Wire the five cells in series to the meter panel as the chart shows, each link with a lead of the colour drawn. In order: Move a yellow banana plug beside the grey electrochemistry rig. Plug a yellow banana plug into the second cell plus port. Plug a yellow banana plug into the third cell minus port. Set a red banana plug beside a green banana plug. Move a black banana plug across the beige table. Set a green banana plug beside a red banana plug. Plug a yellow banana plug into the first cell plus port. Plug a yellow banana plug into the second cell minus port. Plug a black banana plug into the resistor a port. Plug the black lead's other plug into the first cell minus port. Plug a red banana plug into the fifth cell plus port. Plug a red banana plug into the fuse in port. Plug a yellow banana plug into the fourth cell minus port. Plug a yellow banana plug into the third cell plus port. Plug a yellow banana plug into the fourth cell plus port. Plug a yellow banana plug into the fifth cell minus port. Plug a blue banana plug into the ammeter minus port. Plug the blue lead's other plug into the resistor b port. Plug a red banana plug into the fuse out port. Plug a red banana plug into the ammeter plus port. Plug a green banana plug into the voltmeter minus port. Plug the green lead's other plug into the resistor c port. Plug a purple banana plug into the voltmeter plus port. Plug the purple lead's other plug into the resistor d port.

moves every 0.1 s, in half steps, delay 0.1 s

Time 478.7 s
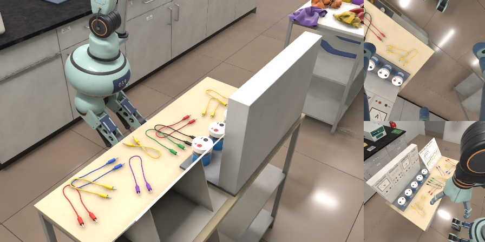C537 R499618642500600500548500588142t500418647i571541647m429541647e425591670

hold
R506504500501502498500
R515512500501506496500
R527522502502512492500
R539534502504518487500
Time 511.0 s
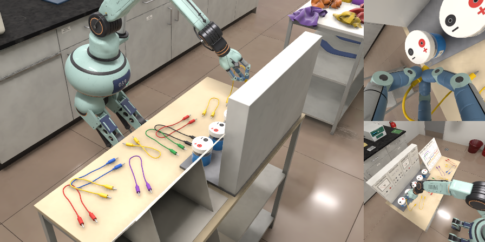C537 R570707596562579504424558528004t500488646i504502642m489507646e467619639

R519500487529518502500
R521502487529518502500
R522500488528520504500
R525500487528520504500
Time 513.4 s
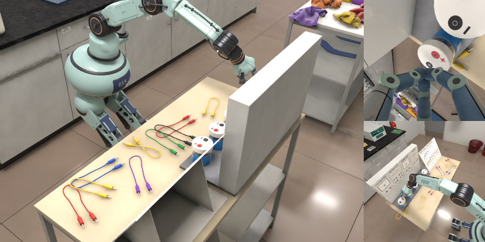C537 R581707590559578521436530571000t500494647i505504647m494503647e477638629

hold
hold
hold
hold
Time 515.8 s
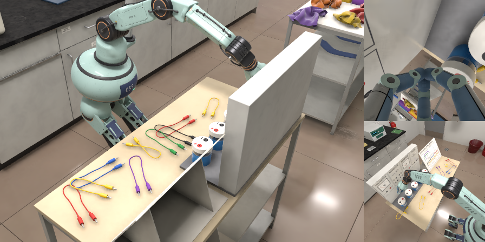C537 R592707577559578521436530571000t500494647i505504647m494503647e487638617

B505498500
B504499500
hold
B501499500
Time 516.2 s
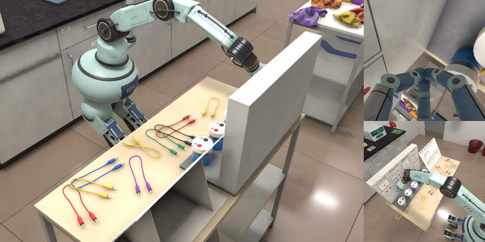C537 R593707576560578521436530571000t500494647i505504647m494503647e489638615

hold
B501499500
B502500500
B503500500
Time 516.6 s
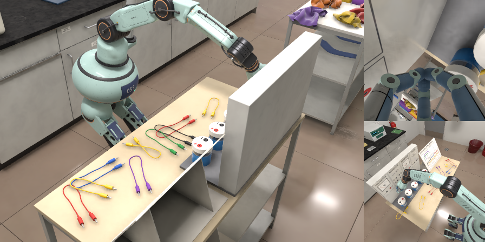C537 R593707576560578521436530571000t500494647i505504647m494503647e489638615

B504499500
B504498500
B504498500
B505498500
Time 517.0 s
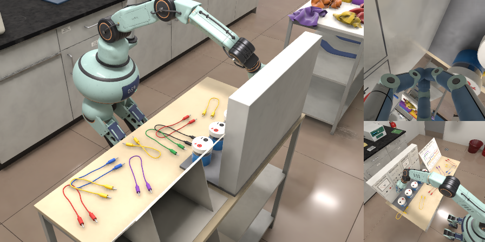C537 R594707574560578521436530571000t500494647i505504647m494503647e490637614

B505499500
B504499500
B504499500
B503498500
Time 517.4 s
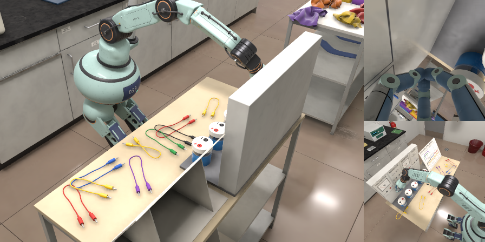C537 R596707573560578521436530571000t500494647i505504647m494503647e492638612

B503499500
hold
hold
hold
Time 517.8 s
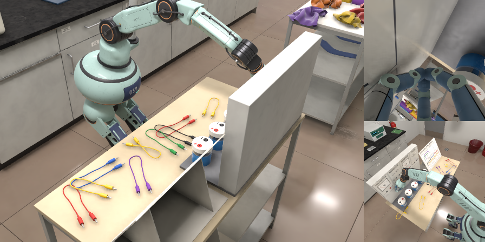C537 R596707572560578521436530571000t500494647i505504647m494503647e492637612

hold
hold
hold
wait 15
R489496507501500502500t500515492i482488487m519490487
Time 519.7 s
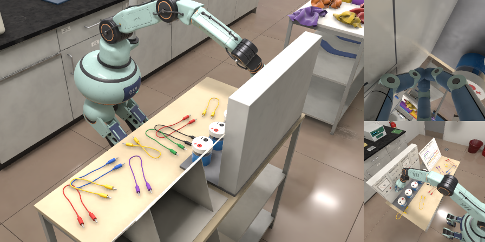C537 R596707572560578521436530571000t500494647i505504647m494503647e492638612

R476492518503500505500t500509495i489493492m512494492
R461486526496492505500t500500498i499498497m503499497
R455482532488480507500t500497500i504501500m498502500
R458482527479470506500t500497500i503501500
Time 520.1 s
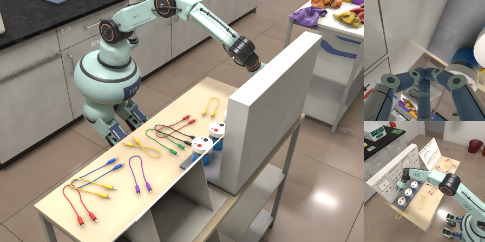C537 R590705577557580521433529568000t500492647i506504646m493504646e488629615

R469488520472462504500t500494500i506503500m495503500
R475492513470458503500t500489500i510506500m490506500
R480492511470458503500t500490500
R481492509470460503500
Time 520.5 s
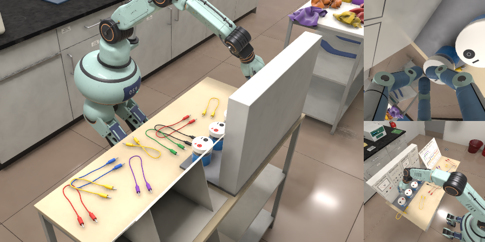C537 R583702581548585519416539539015t500484647i513507646m487508646e486624619

R479492508470458503500
R479492508472458504500
R479492508471456506500
R479492508473458506500
